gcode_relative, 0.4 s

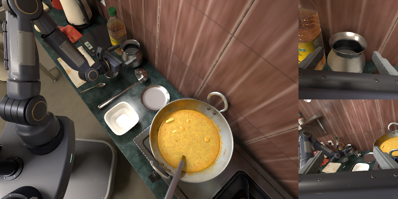R 348 -61 427, 21 97 -7, 92 -22 -33, 110. L 352 573 124, 59 76 -26, 79 -61 0, 110. Camera 520 28 841, -4 39 -92, 100 8 0

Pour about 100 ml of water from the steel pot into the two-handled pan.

T1 G91 G1 X0.2 Y0.4 Z0.0
T2 G91 G1 X21.3 Y31.0 Z-13.1
